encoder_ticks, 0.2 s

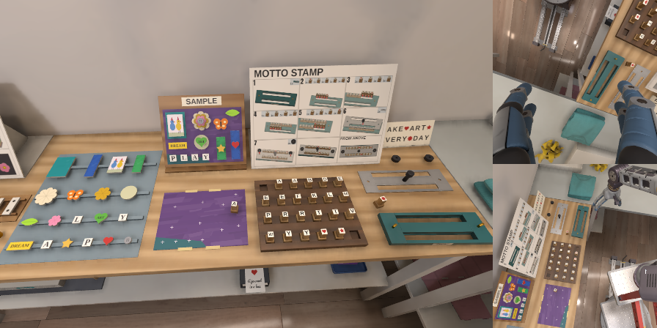R joints -17 15 109 0 57 -73, 735 144 268, 0 0 -100, 0 100 0, 126, tips 18 -74 147, 18 74 147, -18 74 147, -18 -74 147. Torso joints 430. Base. Head 63 51. Camera 237 259 580, 28 57 -77, 89 -45 0
1850,2218,3283,2046,2692,1223,126,18,-74,147,18,74,147,-18,74,147,-18,-74,147,430,0,0,2048,2770,2624

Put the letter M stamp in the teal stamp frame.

1852,2217,3284,2048,2691,1219,126,18,-74,147,18,74,147,-18,74,147,-18,-74,147,430,6,-3,2095,2770,2624
